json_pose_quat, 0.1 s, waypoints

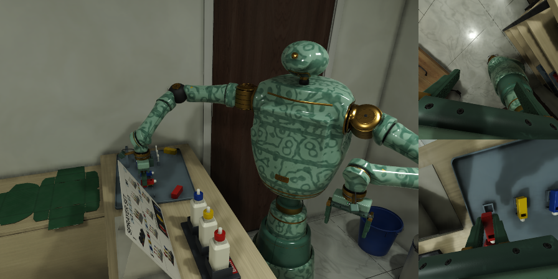R 420 -519 941, 0 0 -100, -65 -76 0, 19. L 270 282 991, 0 0 -100, 0 -100 0, 110. Base. Camera 1215 376 1694, -74 -52 -42, -58 82 1
{"right": {"position": [0.420, -0.519, 0.941], "rotation": [0.000, -0.939, 0.344, -0.001], "gripper": 0.019}, "left": {"position": [0.270, 0.282, 0.991], "rotation": [0.000, -1.000, 0.000, 0.001], "gripper": 0.110}, "base": [0.000, 0.000, 0.000]}

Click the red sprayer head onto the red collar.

{"right": {"position": [0.422, -0.515, 1.016], "rotation": [0.000, -0.938, 0.348, 0.000], "gripper": 0.000}, "left": {"position": [0.270, 0.282, 0.992]}, "base": [0.000, 0.000, -0.001]}
